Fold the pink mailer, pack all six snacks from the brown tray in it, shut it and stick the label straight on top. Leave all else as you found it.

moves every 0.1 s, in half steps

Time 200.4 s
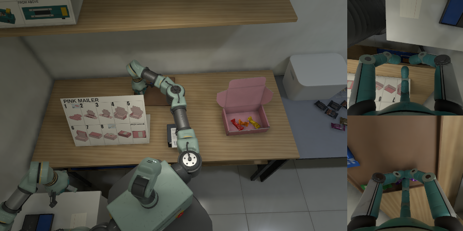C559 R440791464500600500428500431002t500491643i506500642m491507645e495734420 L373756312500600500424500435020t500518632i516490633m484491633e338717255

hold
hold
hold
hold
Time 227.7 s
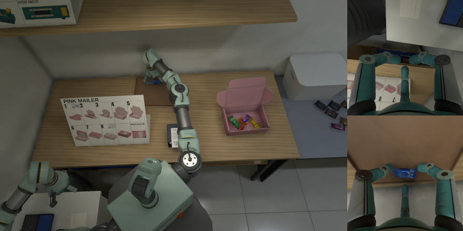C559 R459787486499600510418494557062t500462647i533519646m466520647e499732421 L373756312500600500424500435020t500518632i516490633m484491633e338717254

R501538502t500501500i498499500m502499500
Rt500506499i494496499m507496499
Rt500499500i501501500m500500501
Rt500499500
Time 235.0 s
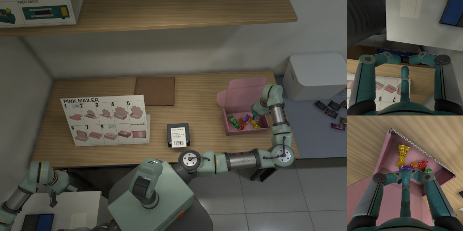C559 R603768408499600509401500488000t500492644i506501643m496505643e602726335 L373756312500600500424500435020t500518632i516490633m484491633e338717255

hold
hold
Rt500511494
R496506499m513491491
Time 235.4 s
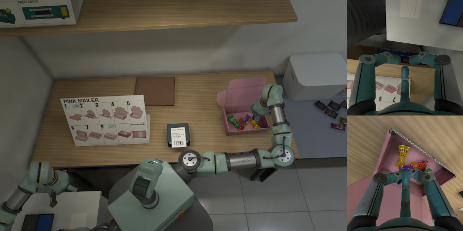C559 R603768408499600509401500488000t500493644i506501643m496504643e602726335 L373756312500600500424500435020t500518632i516490633m484491633e338717255

R487536506
R479564513500498500500i487495492
R476578516
R478574515t500511494e498554515
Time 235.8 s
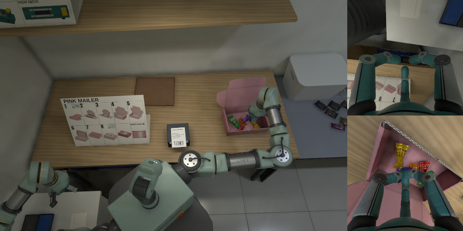C559 R600777410499600508401500487000t500493644i506501643m496504644e602731336 L373756312500600500424500435020t500518632i516490633m484491633e338717255

R483560512
R486544509
R490526503i486494491
hold
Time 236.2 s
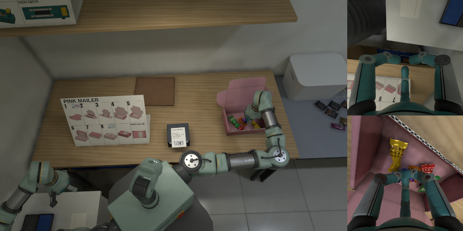C559 R597786412499600508401500487000t500493644i506502643m495504644e602738338 L373756312500600500424500435020t500518632i516490633m484491633e338717254

hold
hold
hold
hold
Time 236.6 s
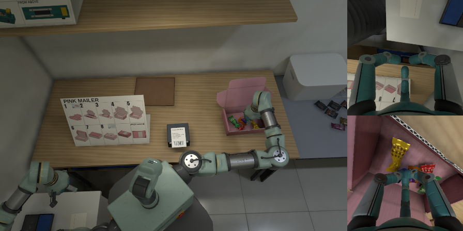C559 R597787412499600508401500487000t500493644i506501643m495504644e602738338 L373756312500600500424500435020t500518632i516490633m484491633e338717254

hold
hold
hold
hold
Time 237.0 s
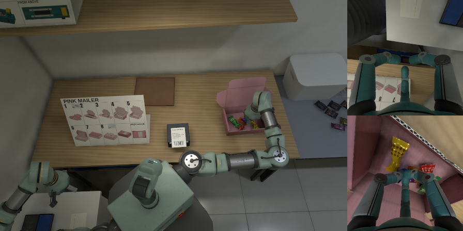C559 R597787412499600508401500487000t500493644i506502644m495504644e602738338 L373756312500600500424500435020t500518632i516490633m484491633e338717255

R502496499502500499500
R503492503t500503497i493498495m506495495
R501476504t500485501i510508501m488506501
R501454502t500473502i525517503m473515503
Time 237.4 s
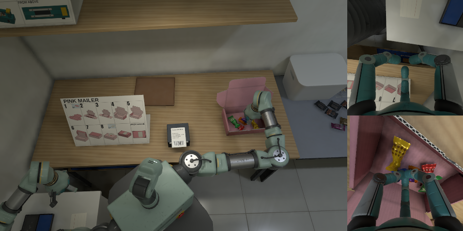C559 R598786413499600509401500487003t500490644i508502643m492504644e602738338 L373756312500600500424500435020t500518632i516490633m484491633e338717255

R505424494500498500500t500469502i527518503m473516502
R515404487499496498500t500479501i522514502m479513501
R540398469497486499500t500491500i510506500m490506500
R570404455493476498500t500498500i503502500m497501500e495422478
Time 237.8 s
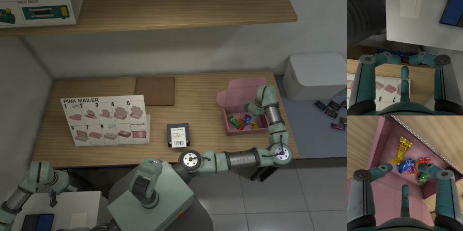C559 R600772411499600509401501484065t500460646i535520647m465520647e602728337 L373756312500600500424500435020t500518632i516490633m484491633e338717254

R601422454491468499500
R622442462491466499500i499499500
R633456471491466499500m501500500
R633466475492466496500
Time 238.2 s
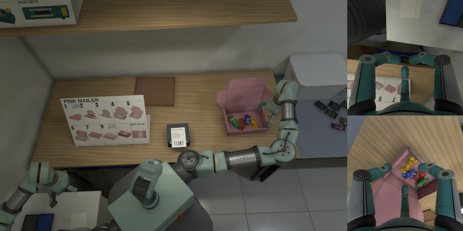C559 R618761405499600503406500466065t500460646i535520646m465520647e600716337 L373756312500600500424500435020t500518632i516490633m484491633e338717255

R595478481494476495500
R553488488
hold
hold
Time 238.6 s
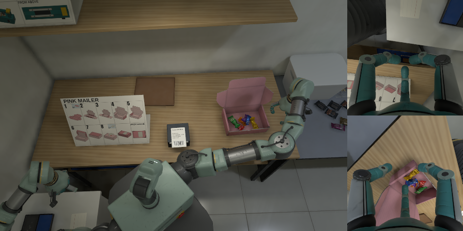C559 R631759403500600501410500457065t500460646i535520646m465520647e599711341 L373756312500600500424500435020t500518632i516490633m484491633e338717255

hold
R499496498500500500500
hold
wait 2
R497498497
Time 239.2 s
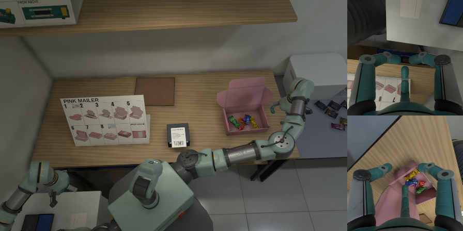C559 R631759403500600500410500457064t500460646i535520646m465520647e599711341 L373756312500600500424500435020t500518632i516490633m484491633e338717255

R496498499 B500499499
R494498500 B499498499
R490498503500498500500 B498498498
R487498504 B497497498
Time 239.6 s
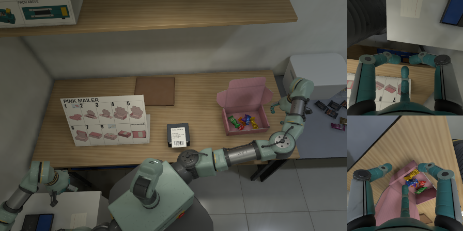C559 R631759403500600500410500457064t500460646i535520646m465520647e600711340 L374756312500600500424500435020t500518632i516490633m484491633e338717255

R482496503 B497496497
R478496505 B497495496
R475498508500498500500 B496495495
R471498509 B496494495
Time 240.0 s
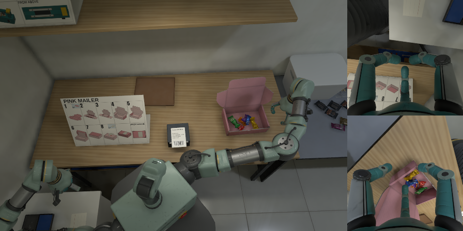C559 R631759402500600500410500457064t500460646i535520646m465520647e602711339 L376756314500600500423500436020t500518632i516490633m484491633e340717257

R470498510500496500500e503510501 B495493495
R466496511 B494492494
R462498513501496502500 B494492493
R460498514 B494491493
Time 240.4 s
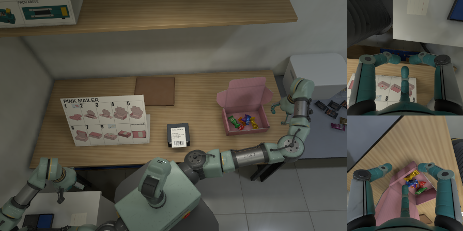C559 R632759402500600500410500457064t500460646i535520646m465520647e608712337 L381756315500600500422500438020t500518632i516490633m484491633e344717259

R455496516500496500500 B493490493
R452496519500496500500 B492490492
R451498517500496500500 B492489491
R449498517503496501500 B492489491
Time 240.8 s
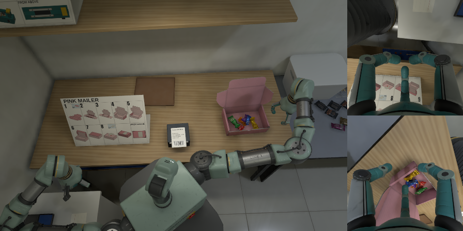C559 R632759402500600500410500457064t500460646i535520646m465520647e614712335 L387756318500600500420500439020t500518632i516490633m484491633e348717263

R445498518503494501500 B492488491
R442496522500494500500 B491488490
R440496521500494500500 B491487490
R440498522 B491487490
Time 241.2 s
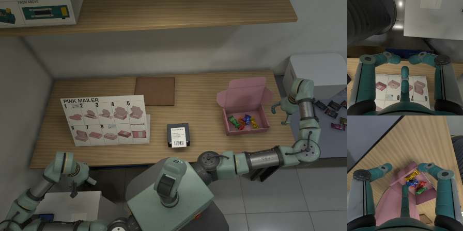C559 R632759402500600500410500456064t500460646i535520646m465520647e622713334 L394756321500600500419500442020t500518632i516490633m484491633e354717267

R438498523501494502500e501512523 B490486489
R436496524e501512528 B490486489
R436496523500494500500e500512526 B490486489
R434496524500494500500 B490486489
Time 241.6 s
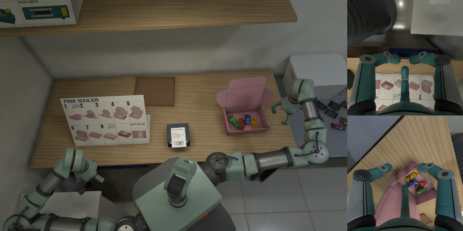C559 R632759403500600501410500457064t500460646i535520646m465520647e630714333 L402756324500600500417500444020t500518632i516490633m484491633e360717271

R432496524500494500500 B489486489
R432498524500494500500 B489486489
R432498525500494500500 B489486488
R432498525500494500500 B490485488
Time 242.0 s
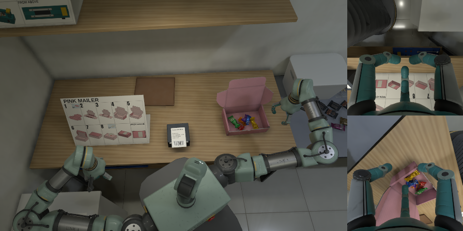C559 R632759402500600500410501457064t500460646i535520646m465520647e639715334 L411756327500600500415500447020t500518632i516490633m484491633e367717275

R430498525501494502500 B490485488
R430496526501494502500 B490485489
R432496525501494502500 B489486489
R433496523500494500500e495516547 B489486489
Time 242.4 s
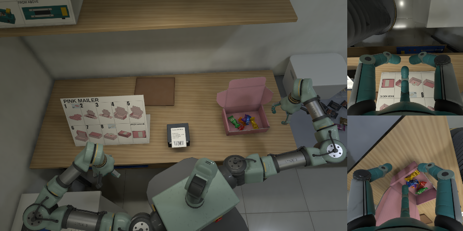C559 R632759403500600501410500456064t500460646i535520646m465520647e647716336 L420756330500600500413500450020t500518632i516490633m484491633e375717280

R435496523500494500500 B490486488
R435496523 B490486489
R436498526500494500500 B490487489
R437498523 B490487490
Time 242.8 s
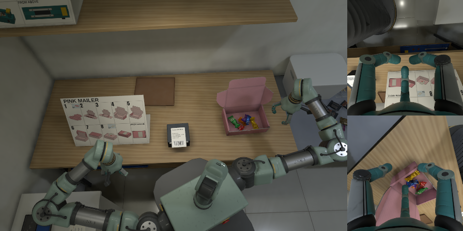C559 R632759403500600500410500457064t500460646i535520646m465520647e655719338 L428756332500600500412500453020t500518632i516490633m484491633e382717283

R437496519500494500500 B491487490
R439496519 B491487490
R442498520501494502500 B492488490
R445498521 B492489491
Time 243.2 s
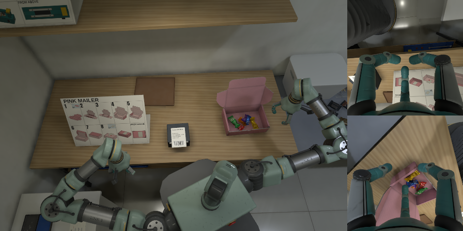C559 R632759403500600500410500457064t500460646i535520646m465520647e662720342 L436756334500600500410500456020t500518632i516490633m484491633e388717287

R447498521500496500500 B492489492
R449496517500496500500 B492490492
R453498515500496500500 B493490492
R456496513 B493491492
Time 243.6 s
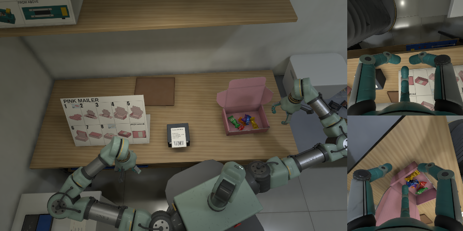C559 R632759403500600500410500457064t500460646i535520646m465520647e666722345 L443756335500600500409500458020t500518632i516490633m484491633e393717289

R458498515500496500500 B494491493
R461498513 B495492494
R464498511500496500500 B495493495
R468496509 B495494495
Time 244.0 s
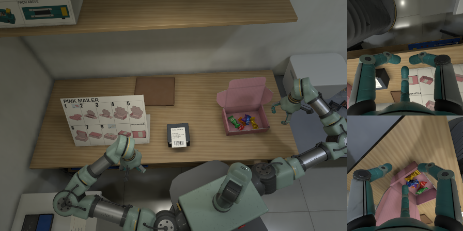C559 R632759403500600500410500457064t500460646i535520646m465520647e669725349 L448756336500600500409500459020t500518632i516490633m484491633e398717291

R471496507 B496494495
R475496505501498502500 B497495496
R480498506 B497496497
R482498505 B497497497
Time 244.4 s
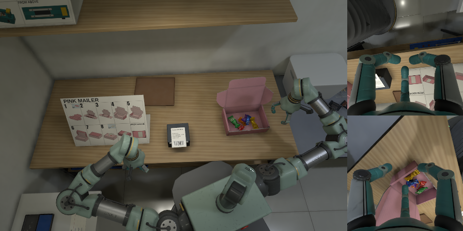C559 R632759403500600500410500457064t500460646i535520646m465520647e671728351 L451756337500600500408500460020t500518632i516490633m484491633e400717292

R487498502500498500500 B498497498
R490498500
hold
R492498496
